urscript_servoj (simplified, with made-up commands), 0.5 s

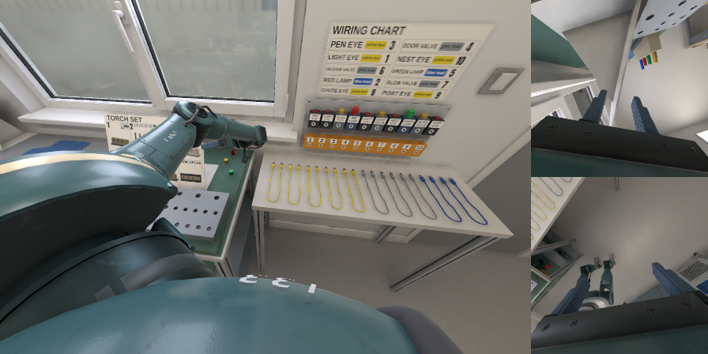R joints -13 130 36 95 -48 101 -153, 380 -336 499, 0 0 -100, 0 -100 0, 110. L joints 82 42 -123 49 -122 115 104, 420 593 191, -60 77 -22, -74 -44 51, 44. Torso joints 459. Base. Head 38 44. Camera 94 50 591, 57 44 -70, 61 -79 0
right: servoj([-0.2348, 2.2774, 0.6366, 1.6580, -0.8449, 1.7686, -2.6626])
right: rq_move(0)
left: servoj([1.4335, 0.7348, -2.1510, 0.8598, -2.1308, 2.0009, 1.8096])
left: rq_move(152)
set_torso([0.459])
set_base([0.000, 0.000, 0.0000])
set_head([0.6591, 0.7689])

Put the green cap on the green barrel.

left: servoj([1.4305, 0.7833, -2.1585, 0.8926, -2.1418, 1.9754, 1.8186])
set_head([0.6567, 0.7684])
